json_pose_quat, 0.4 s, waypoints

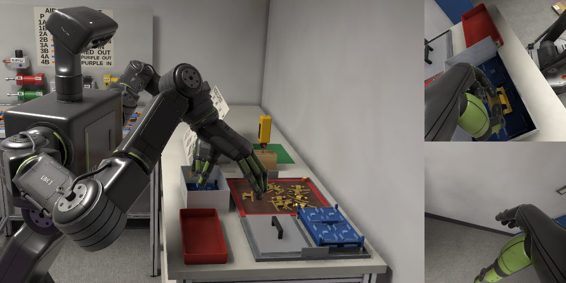R 461 -169 363, 0 0 -100, 100 0 0, 96, tips 15 -12 123, 21 106 124, 4 106 125, -13 107 122, -28 104 102. L 202 520 72, -22 -3 -97, -40 92 6, 4, tips 17 -32 106, 18 -59 108, 6 -43 69, -10 -41 61, -21 -40 55. Base. Camera 612 -1026 754, -21 92 -33, 97 24 5
{"right": {"position": [0.461, -0.169, 0.363], "rotation": [0.000, -0.707, -0.707, 0.001], "gripper": 0.096, "thumb": [0.015, -0.012, 0.123], "index": [0.021, 0.106, 0.124], "middle": [0.004, 0.106, 0.125], "ring": [-0.013, 0.107, 0.122], "little": [-0.028, 0.104, 0.102]}, "left": {"position": [0.202, 0.520, 0.072], "rotation": [0.112, 0.205, -0.972, -0.008], "gripper": 0.004, "thumb": [0.017, -0.032, 0.106], "index": [0.018, -0.059, 0.108], "middle": [0.006, -0.043, 0.069], "ring": [-0.010, -0.041, 0.061], "little": [-0.021, -0.040, 0.055]}, "base": [0.000, 0.000, 0.000]}

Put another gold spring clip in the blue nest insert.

{"left": {"position": [0.196, 0.524, 0.032], "rotation": [0.109, 0.201, -0.973, -0.008], "gripper": 0.002, "thumb": [0.017, -0.033, 0.106], "index": [0.018, -0.057, 0.107], "little": [-0.021, -0.040, 0.056]}}
